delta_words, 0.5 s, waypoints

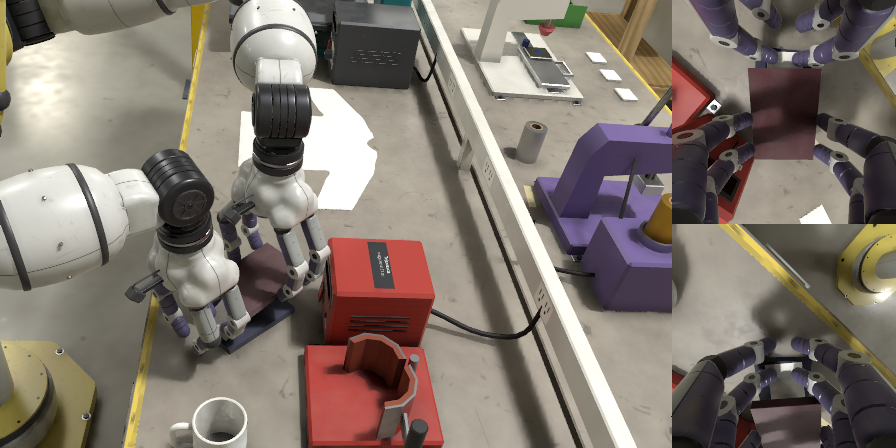R -129 927 785, 9 99 9, -71 0 71, 23, tips 30 -24 235, 29 24 235, -29 25 235, -29 -25 235. L -23 877 907, 0 100 0, -77 0 64, 103, tips 30 65 235, 29 -64 234, -29 -64 235, -29 65 235. Camera 1842, 8 64 76, 99 -12 0

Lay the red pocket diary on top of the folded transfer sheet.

R left 1 down 5 tipaway 0 close 1t500500500i500500500m500504502r500498501 L right 1 down 15 near 9 cw 4 close 14t500481497i500528495m500528495r500472496
